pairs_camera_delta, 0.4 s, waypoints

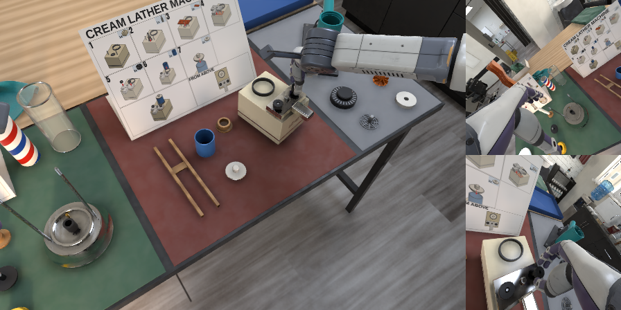R 161 -178 885, 1 54 84, 7 -84 54, 26, tips 15 26 125, 24 67 126, 7 68 125, -10 40 66, -22 39 60. L -310 38 433, 0 54 84, 54 71 -45, 96, tips 15 12 123, 21 -106 124, 4 -106 125, -13 -107 122, -28 -104 102. Camera 794, 0 -54 -84

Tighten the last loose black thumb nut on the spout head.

R: position x=+1 y=+0 z=+0 rotation rx=+0.3 ry=-9.5 rz=-14.1 thumb thumb_x=+0 thumb_y=+0 thumb_z=+0 index index_x=+0 index_y=+0 index_z=+0 middle middle_x=+0 middle_y=-1 middle_z=+0 ring ring_x=+0 ring_y=+0 ring_z=-1 little little_x=+0 little_y=+0 little_z=+0 | L: position x=+0 y=+0 z=+0
